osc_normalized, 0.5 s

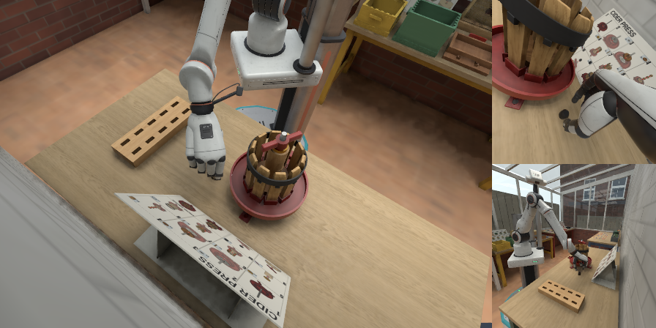R 335 497 65, 0 -1 -100, 0 100 -1, 29, tips 21 31 176, 22 102 178, 9 62 106, -14 57 93, -30 55 84. Base. Camera 383 941 783, -18 -51 -84, -98 20 8

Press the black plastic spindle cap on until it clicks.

[0.000, -0.006, -0.067, 0.000, 0.000, 0.000, 0.58, 0.000, 0.000, 0.000, 0.000, 0.000, 0.000, 0.000, 0.000, 0.000, 0.000, 0.000, 0.000, 0.000, 0.000, 0.000, 0.000, 0.000, 0.000]
